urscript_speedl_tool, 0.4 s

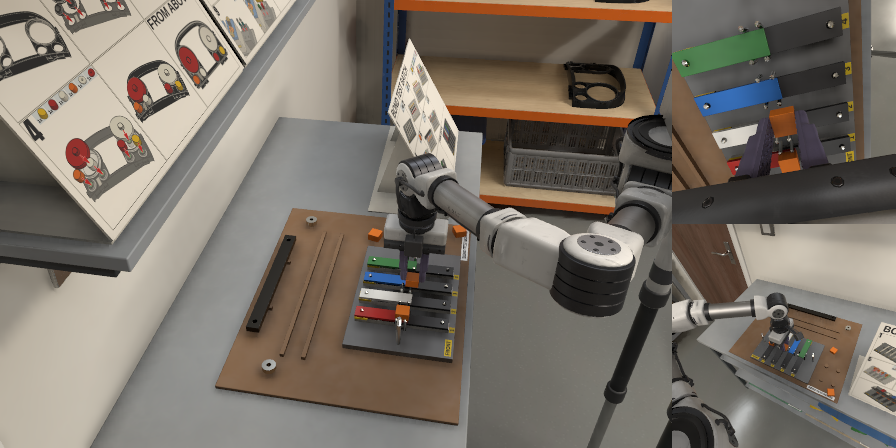R 130 832 941, 0 100 1, 98 0 -21, 24. Base. Camera 915, -1 60 80, 100 2 0

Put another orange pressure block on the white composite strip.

speedl(in_tool([-0.045, -0.023, 0.028, -0.01, 0.00, -0.01]), a=5)
rq_move(220)
set_base([0.000, 0.000, 0.000])
